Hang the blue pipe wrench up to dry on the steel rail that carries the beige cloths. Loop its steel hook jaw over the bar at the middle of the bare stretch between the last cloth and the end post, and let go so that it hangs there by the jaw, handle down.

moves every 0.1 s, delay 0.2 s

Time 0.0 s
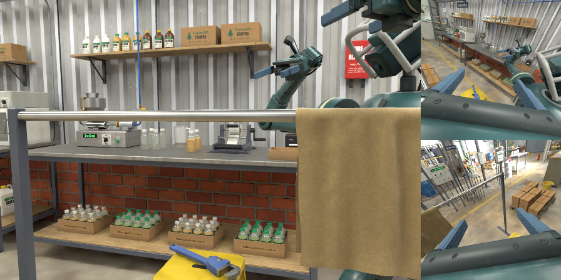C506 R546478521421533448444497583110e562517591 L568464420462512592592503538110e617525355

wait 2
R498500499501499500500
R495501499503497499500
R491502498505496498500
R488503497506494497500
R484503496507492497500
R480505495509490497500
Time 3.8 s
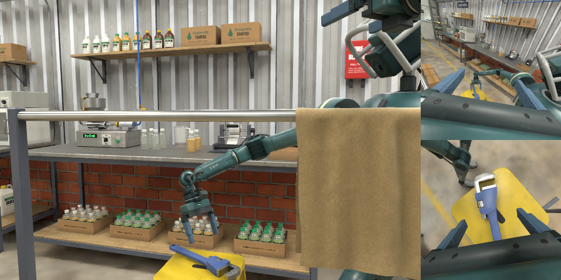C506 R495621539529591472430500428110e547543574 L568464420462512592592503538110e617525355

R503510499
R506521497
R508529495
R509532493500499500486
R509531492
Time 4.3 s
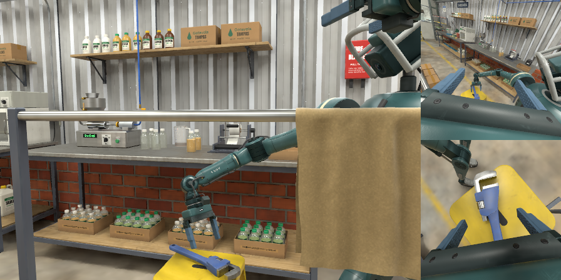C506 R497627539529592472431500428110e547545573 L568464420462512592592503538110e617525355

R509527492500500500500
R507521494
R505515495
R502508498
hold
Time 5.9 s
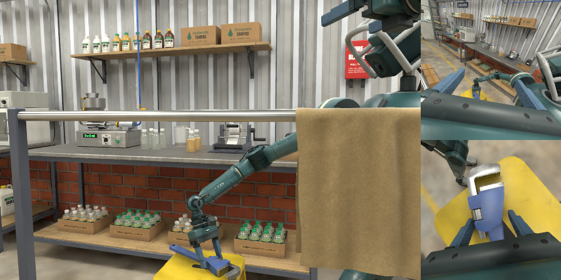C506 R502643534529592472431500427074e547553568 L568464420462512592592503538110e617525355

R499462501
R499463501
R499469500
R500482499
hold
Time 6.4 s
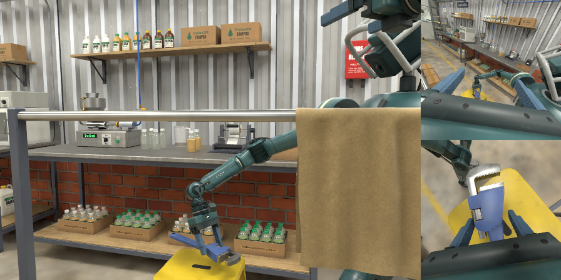C506 R502629535529592472431500427074e549545575 L568464420462512592592503538110e617525355

hold
hold
hold
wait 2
R493492490496503503500
R486487478491507506500
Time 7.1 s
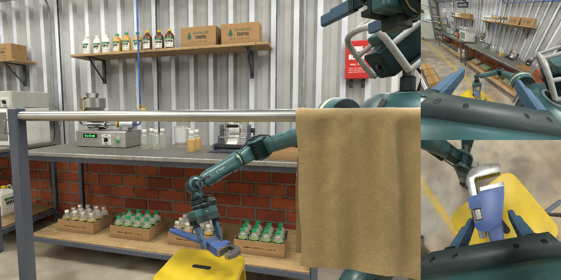C506 R502625534529591472431500427074e549543576 L567464420462512592592503538110e617525355

R483484471488509507500
R482484469487510508500
R480483467487511508500
R480482467487511508500
R480481466487511508500
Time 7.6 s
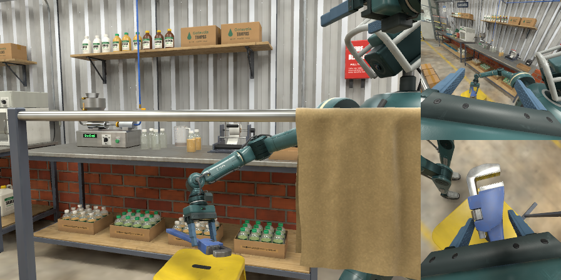C506 R494620521514587452423479440074e550543577 L567464420462512592592503538110e617525355

R480481467487511508500
R480480467486511508500
R480480468486511508500
R480480468487511508500
R479480467487511508500
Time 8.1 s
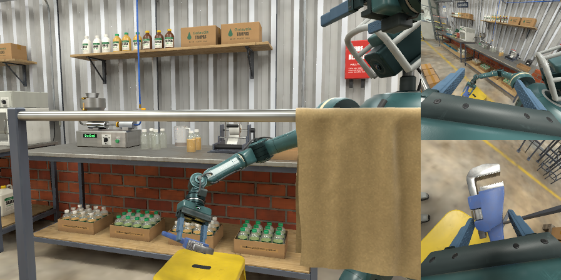C506 R484611502490572431417456466074e550546576 L567464420462512592592503538110e617525355

R479479467487511509500
R480478468487511509500
R480477468487512508500
R480477467487512508500
R481476467486511508500e494513482
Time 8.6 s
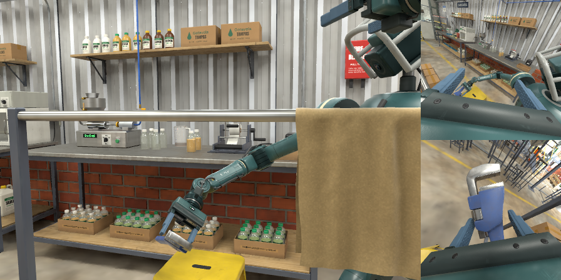C506 R472602484465550421421439497074e550552572 L567464420462512592592503538110e617525355

R482475467486511508500
R482474468488512508500
R484473467488513508500
R485471467487513508500
R486471468488513508500
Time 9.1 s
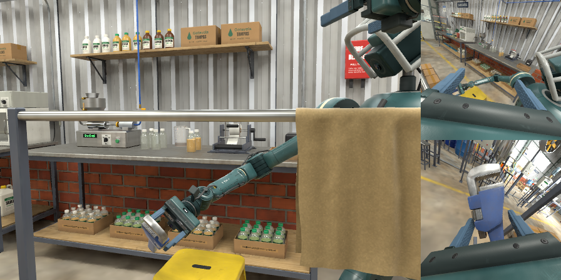C506 R462590466442525423433432529074e546559562 L567464420462512592592503538110e617525355

R487469469489513508500e488505470
R489467469489513508500e493510466
R492467469488513507500e494510463
R494464471489514507500
R497464472490514507500
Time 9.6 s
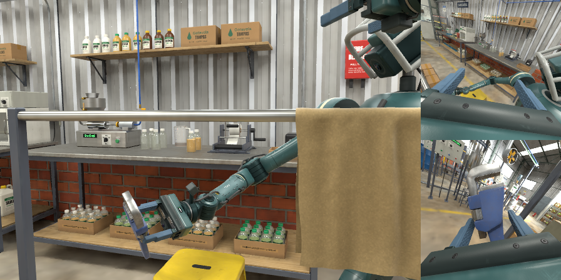C506 R455575449422500437453435559074e540561546 L567464420462512592592503538110e617525355

R498463472490515507500
R500463473490515506500
R503462474490515506500
R505461476490515506500
R507461476490515505500
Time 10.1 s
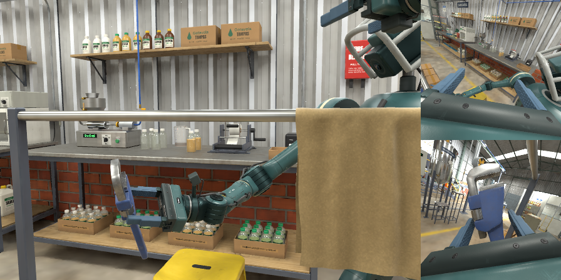C506 R453556434409480464480445581074e538564523 L567464420462512592592503538110e617525355

R508462478491514505500
R510464480492514505500
R510471485493511504500
R509478489495508503500
R505486494497504503500
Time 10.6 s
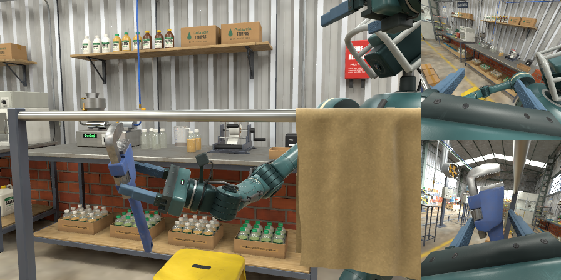C506 R457537423405468495509461591074e541558495 L567464420462512592592503538110e617525355

R502491496499502502500
hold
R501497499500500501500
hold
hold
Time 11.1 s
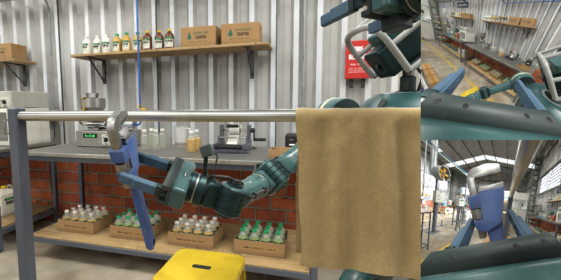C506 R458532420406466503515465592074e544553486 L567464420462512592592503538110e617525355

hold
R501497501
R501496501
hold
hold
R501497500
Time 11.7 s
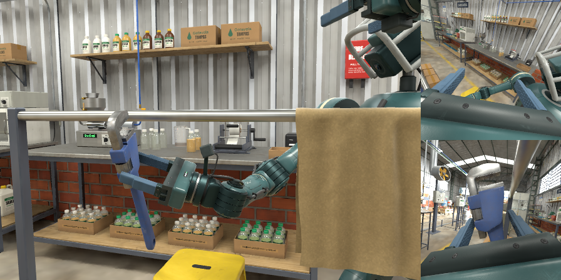C506 R459532420406466503515465592074e543553486 L567464420462512592592503538110e617525355

hold
R501497501
R500495506501500502500
R500493511
R500492514500499502500
R501492513
R502493512
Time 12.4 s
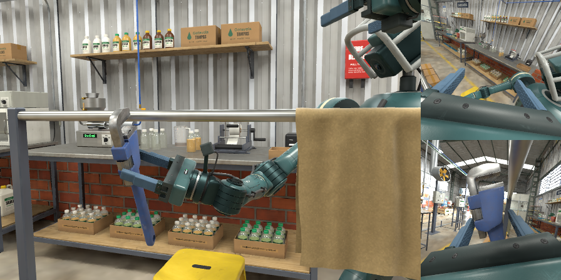C506 R459531423406465502515464592074e542555489 L567464420462512592592503538110e617525355

R502493511
R502492512499501502500
R501493511497500503500
R500493508493500504500
R499494505489501504500
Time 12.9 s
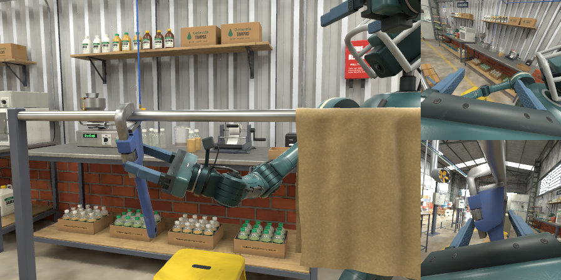C506 R459528429407464502515466593074e541558496 L567464420462512592592503538110e617525355

R499495505486501505500
R500497500488500504500
R499497500489501504500
R499497500490500503500
R499497501492500503500
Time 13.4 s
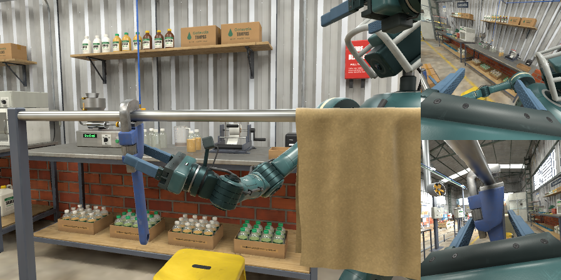C506 R459527431409459510517486598074e541557493 L567464420462512592592503538110e617525355

R500498500493500503500
hold
hold
hold
hold
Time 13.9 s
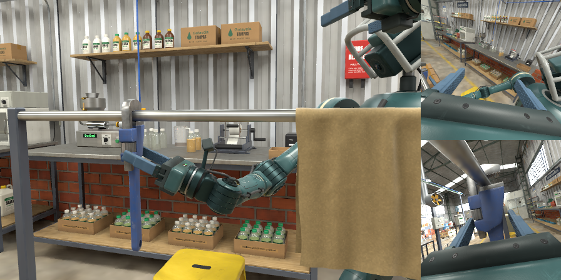C506 R458526431411457515517499599074e542554489 L567464420462512592592503538110e617525355

hold
hold
hold
R501499500500500500531
hold
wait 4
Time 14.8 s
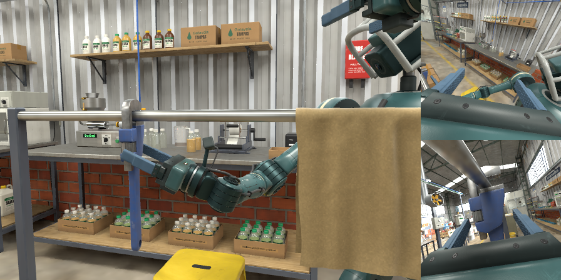C506 R459526431411457515517499599098e542554489 L568464420462512592592503538110e617525355

R502502500500500500505
R511506498
R523511497
R533515496
R537517499
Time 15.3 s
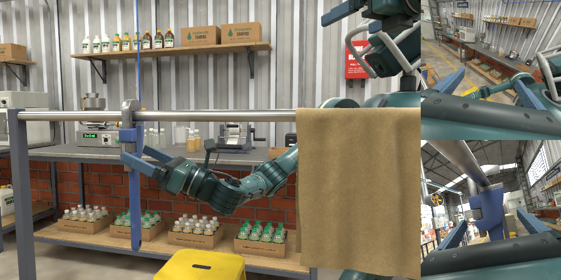C506 R461527430411457515517499599110e543556489 L568464420462512592592503538110e617525355

R537516509500501500500
R534513519
R527509522
R518505520
R509502513
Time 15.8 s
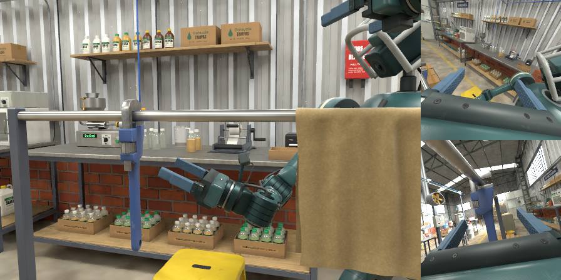C506 R480536433411457515517499599110e548568497 L568464420462512592592503538110e617525355

hold
hold
hold
hold
hold
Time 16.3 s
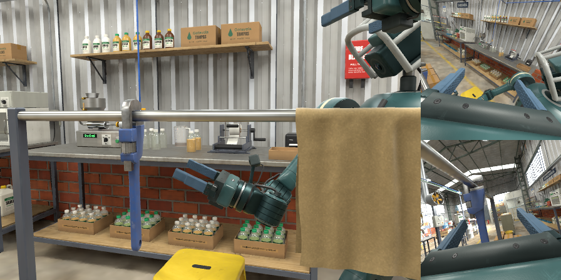C506 R485537439411457515517499598110e550572503 L568464420462512592592503538110e617525355

hold
R499501499
hold
hold
hold
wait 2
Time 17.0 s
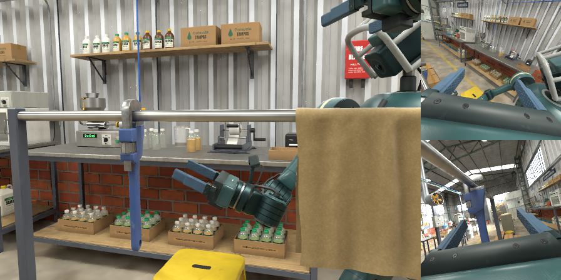C506 R484537439411457515517499598110e550572503 L568464420462512592592503538110e617525355

hold
hold
hold
hold
hold
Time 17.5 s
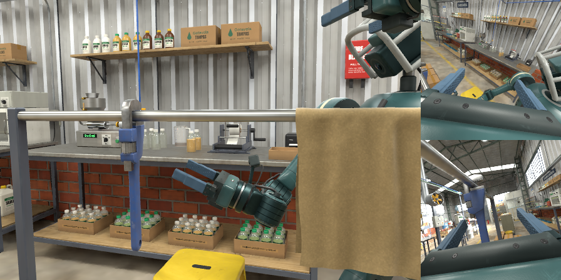C506 R484537439411457515517499598110e550572503 L568464420462512592592503538110e617525355

done
